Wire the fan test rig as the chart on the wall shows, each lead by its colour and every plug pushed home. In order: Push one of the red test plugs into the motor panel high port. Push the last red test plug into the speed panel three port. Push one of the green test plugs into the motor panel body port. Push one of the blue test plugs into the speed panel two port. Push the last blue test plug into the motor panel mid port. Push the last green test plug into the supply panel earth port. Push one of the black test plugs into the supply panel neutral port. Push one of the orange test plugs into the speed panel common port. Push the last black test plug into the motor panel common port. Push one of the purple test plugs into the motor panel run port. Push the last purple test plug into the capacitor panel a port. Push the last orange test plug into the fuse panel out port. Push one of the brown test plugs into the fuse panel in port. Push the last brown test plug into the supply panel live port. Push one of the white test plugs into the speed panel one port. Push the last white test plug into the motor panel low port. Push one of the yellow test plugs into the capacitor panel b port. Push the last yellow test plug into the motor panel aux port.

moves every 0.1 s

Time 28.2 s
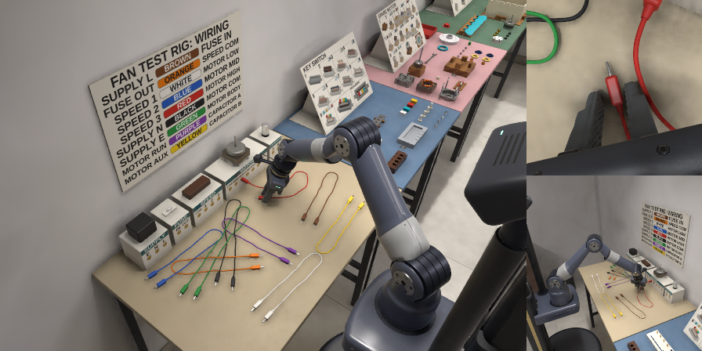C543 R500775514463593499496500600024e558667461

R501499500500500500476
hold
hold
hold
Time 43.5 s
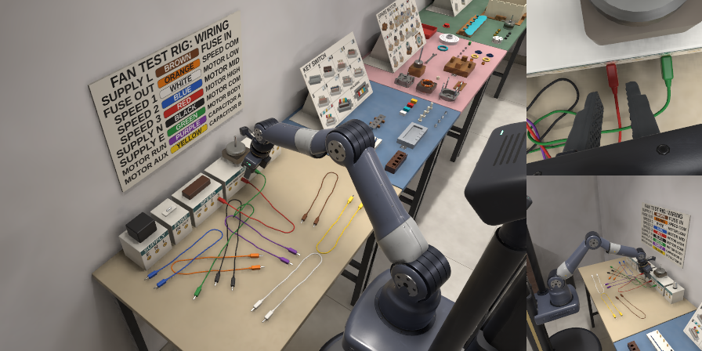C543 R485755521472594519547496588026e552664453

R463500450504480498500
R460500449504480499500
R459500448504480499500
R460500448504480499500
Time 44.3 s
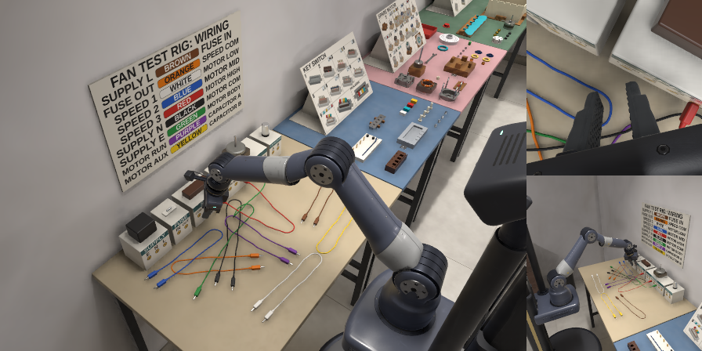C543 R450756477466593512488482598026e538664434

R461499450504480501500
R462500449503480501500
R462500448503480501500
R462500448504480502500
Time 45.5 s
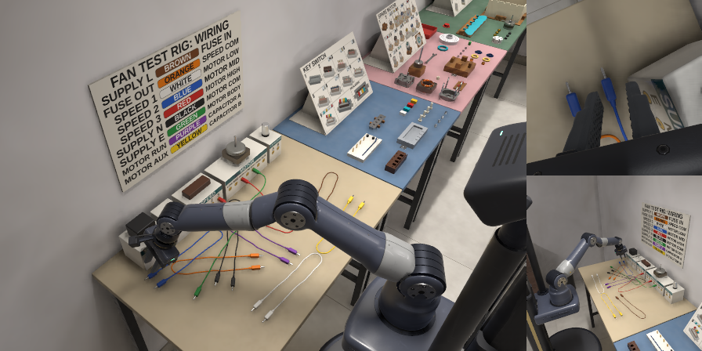C543 R417764434458591501437471572026e519681418

R502499500
hold
R499502498500500500495
R495508495500499500500
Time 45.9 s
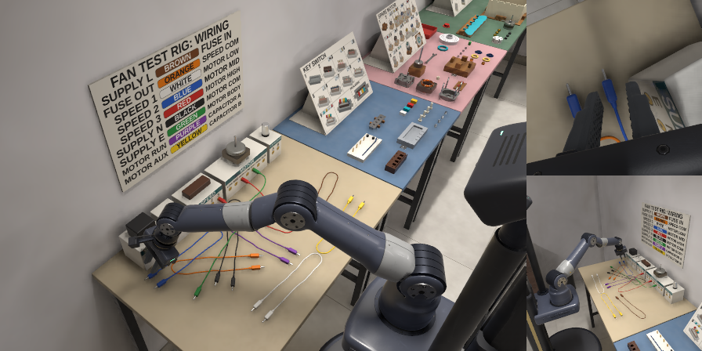C543 R416765433458591501437471572022e519682418

R494513494500498500500
R494515495500498500500
R498515498500498500500
R503514501
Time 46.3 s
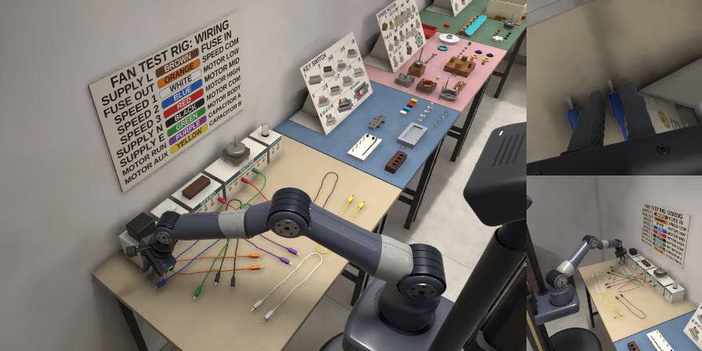C543 R414772432459591500435471570021e516688418

R508510506
R511505509
R510500508
R505499504
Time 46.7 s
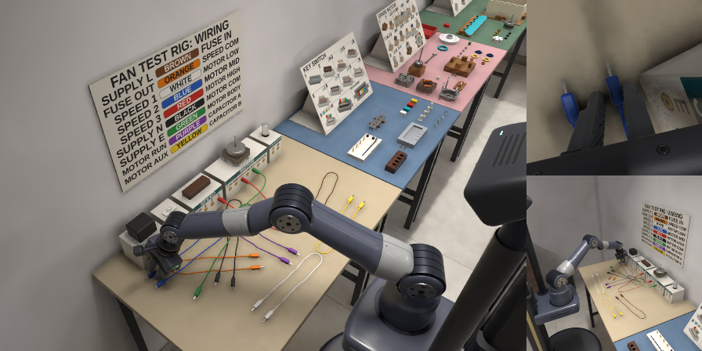C543 R417775434459591500435471570021e517686419

hold
hold
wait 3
R502498501
hold
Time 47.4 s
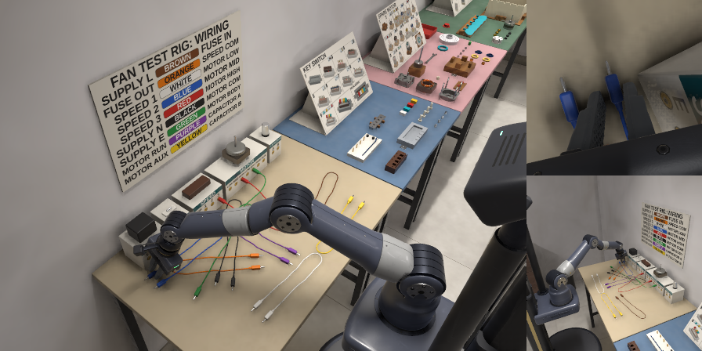C543 R417775435459591500435471570021e517686419

R502498501
hold
hold
R501499500500500501479
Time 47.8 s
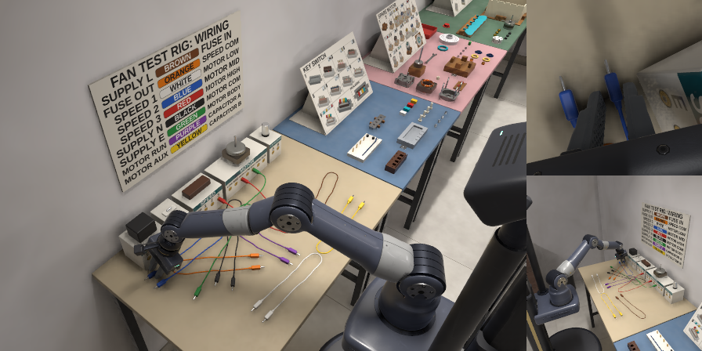C543 R417774435459591500435471570021e517686420

hold
hold
hold
hold
hold
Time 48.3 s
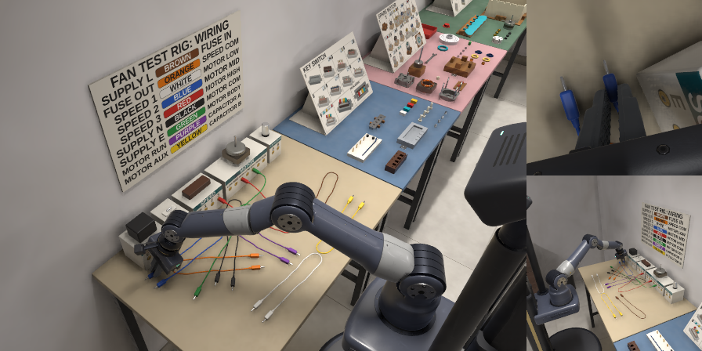C543 R417774435458591500435470570011e517685419

R502488502
R503475504
R506468506
R508473507
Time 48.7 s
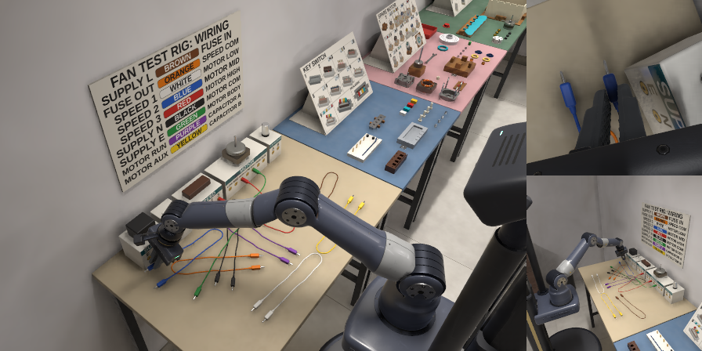C543 R419764437458591500435470570011e520681420

R506484505
hold
R501498500
hold
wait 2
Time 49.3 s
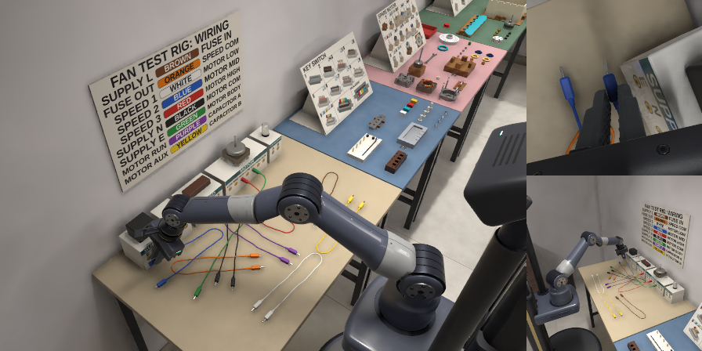C543 R420762438458591500435470570011e521678420

hold
R512496507498506500500
R524492516495514501500
R537488526492523501500
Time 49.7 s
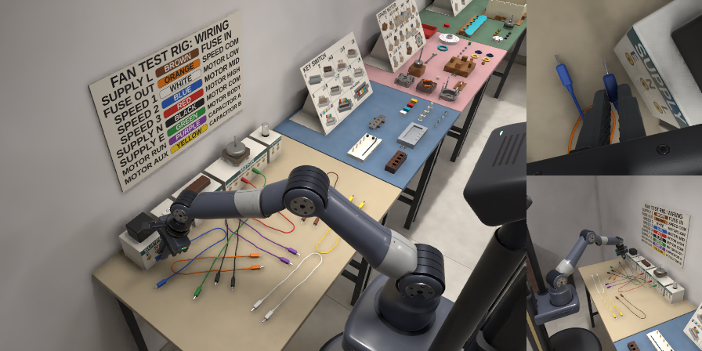C543 R426760442457590501446474580011e525674421

R546487533490529501500
R550487538490533501500
R549488539490534500500
R548490540490534499500
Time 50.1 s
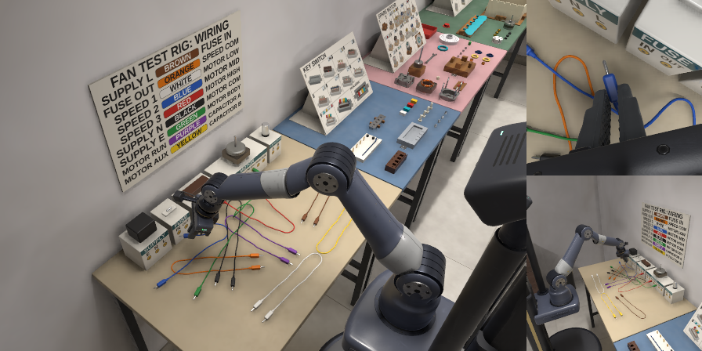C543 R447755459458591508492488599011e538661426

R548493543491534498500
R546499545492535497500
R544505548493535496500
R531514548494532496500
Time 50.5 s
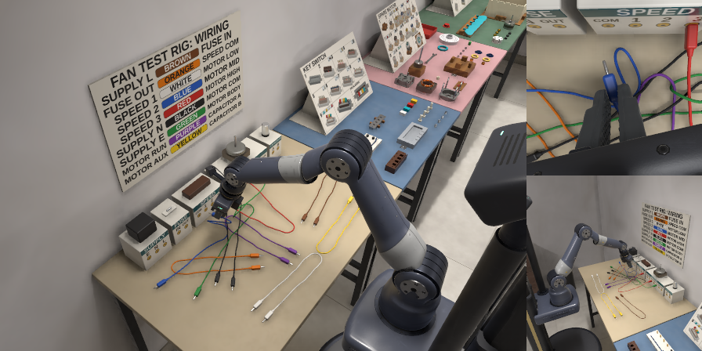C543 R466755478468593516542499591011e546656431

R517522545495528497500
R502523533498518498500
R493517520500508499500
R494509508
